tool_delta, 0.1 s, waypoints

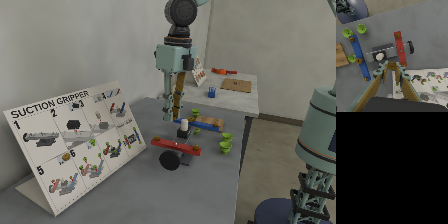R 36 311 741, 0 100 1, -66 0 -75, 27. Base. Camera 500, 2 38 92, 100 -6 0

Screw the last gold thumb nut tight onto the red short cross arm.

R528518500499501463491 B500500500
